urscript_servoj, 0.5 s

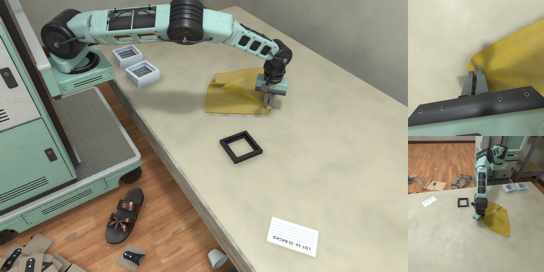R joints 46 75 34 56 -39 59 -53, 792 -463 17, 0 0 -100, -66 75 0, 6. Torso joints 224. Camera 101 -1101 781, 37 59 -72, 85 -53 0
servoj([0.7958, 1.3027, 0.6021, 0.9808, -0.6894, 1.0314, -0.9315])
rq_move(241)
set_torso([0.224])

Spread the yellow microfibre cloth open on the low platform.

servoj([0.7939, 1.1262, 0.5098, 1.2653, -0.7962, 0.7477, -0.7378])
rq_move(255)
